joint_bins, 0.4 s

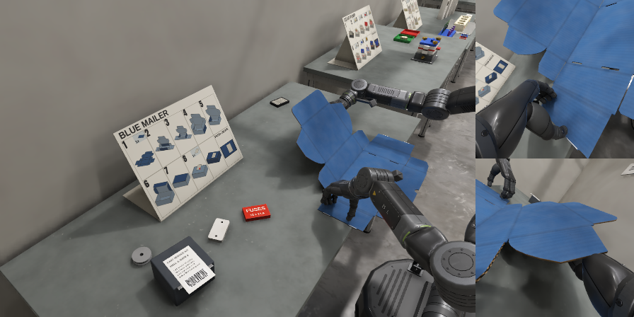R joints 54 20 -29 46 97 -69 -79, 623 -129 818, 14 43 -89, 28 85 45, 29, tips 56 104 74, 27 144 97, 4 153 102, -18 145 97, -40 123 85. L joints 23 69 -41 124 51 -52 20, 387 258 801, -2 1 -100, -87 50 2, 66, tips 15 -6 124, 21 -87 125, 4 -87 125, -12 -88 122, -27 -88 110. Torso joints 270. Base. Camera 198 1049 1550, 48 -64 -60, -79 -61 1

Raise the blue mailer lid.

127 129 128 131 128 128 129 78 128 128 128 128 128 128 128 128 128 128 128 128 128 128 128 128 127 128 128 127 127 129 176 128 128 128 128 128 128 128 128 128 128 128 128 128 128 128 128 128 128 128
